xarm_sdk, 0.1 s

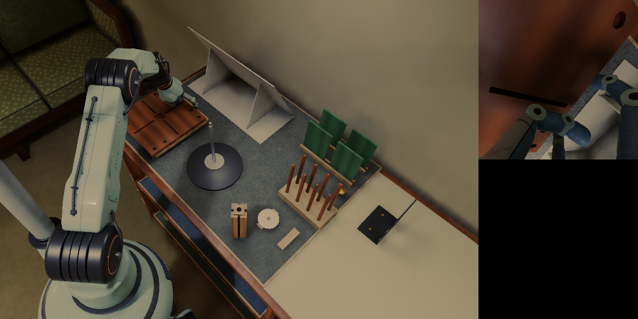R 534 431 871, 31 0 -95, 95 -1 31, 76, tips 0 29 102, 47 28 146, -47 28 147. Base. Camera 52 -391 1876, 39 40 -83, 72 -69 0
arm.set_servo_cartesian([533.8, 430.6, 870.8, 161.7, 0.0, 89.6])
arm.set_gripper_position(456)
arm.move_thumb(0.0, 28.7, 102.1)
arm.move_index(47.4, 27.6, 146.3)
arm.move_middle(-47.3, 27.9, 146.6)
base.move(0.0, 0.0, 0.0)

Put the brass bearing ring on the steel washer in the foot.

arm.set_servo_cartesian([503.3, 430.6, 870.8, 161.9, 0.1, 89.6])
arm.set_gripper_position(430)
arm.move_thumb(0.0, 28.7, 102.0)
arm.move_index(48.0, 22.0, 145.8)
arm.move_middle(-46.3, 20.9, 146.6)
base.move(0.2, 0.1, 0.0)
